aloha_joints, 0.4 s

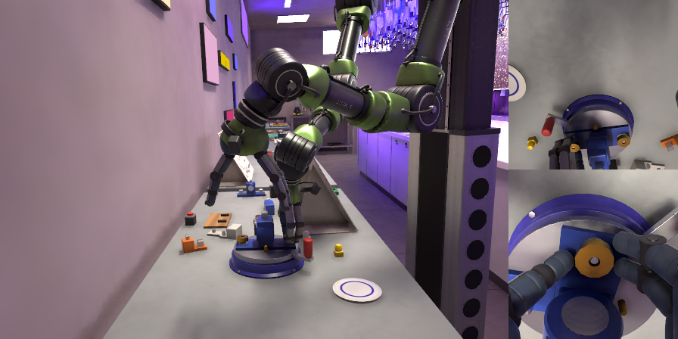R joints -47 31 43 -27 -104 -43, 449 108 73, -1 0 -100, -1 100 0, 31, tips 0 -24 145, 12 23 146, -12 23 147. L joints 16 16 93 28 -80 136, 600 320 233, 0 0 -100, 86 -50 0, 126, tips 0 75 145, 12 -74 147, -12 -74 147. Torso joints 842. Base. Camera 743 989 415, -23 -96 -18, -97 24 -4
[0.285, 0.278, 1.621, 0.493, -1.398, 2.369, 1.00, 0.000, 0.075, 0.145, 0.012, -0.074, 0.147, -0.012, -0.074, 0.147, -0.826, 0.534, 0.752, -0.466, -1.809, -0.742, 0.24, 0.000, -0.024, 0.145, 0.012, 0.023, 0.146, -0.012, 0.023, 0.147, 0.842, 0.000, 0.000, 0.000]

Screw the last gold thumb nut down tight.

[0.285, 0.279, 1.620, 0.493, -1.397, 2.369, 1.00, 0.000, 0.075, 0.145, 0.012, -0.074, 0.147, -0.012, -0.074, 0.147, -0.853, 0.458, 0.876, -0.597, -1.707, -1.012, 0.24, 0.000, -0.024, 0.145, 0.012, 0.023, 0.146, -0.012, 0.024, 0.147, 0.842, 0.000, 0.000, 0.000]
